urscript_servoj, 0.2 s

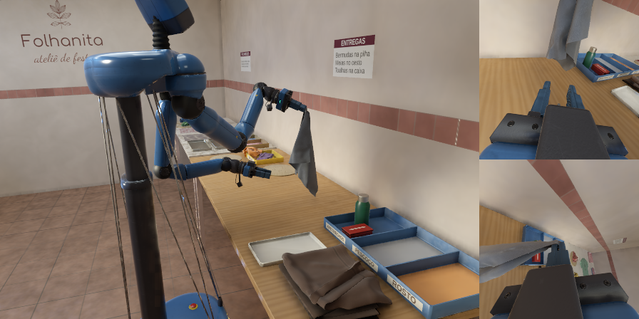R joints -41 50 86 -70 -101 -27, 647 9 504, 69 -62 -37, 5 -46 88, 2. L joints 2 -18 111 63 -35 -66, 515 118 167, 85 -48 -22, -49 -87 0, 35. Torso joints 727. Base. Camera -116 -1397 720, 29 92 -28, 95 -31 -4
servoj([-0.7216, 0.8716, 1.4942, -1.2247, -1.7621, -0.4682]) # right
rq_move(250) # right
servoj([0.0386, -0.3061, 1.9331, 1.0990, -0.6148, -1.1453]) # left
rq_move(161) # left
set_torso([0.727])
set_base([0.000, 0.000, 0.0000])

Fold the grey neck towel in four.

servoj([-0.7213, 0.8879, 1.4578, -1.2461, -1.7713, -0.5764]) # right
rq_move(254) # right
servoj([0.0061, -0.3140, 1.9343, 1.0816, -0.5599, -1.1244]) # left
set_base([0.000, 0.000, -0.0001])
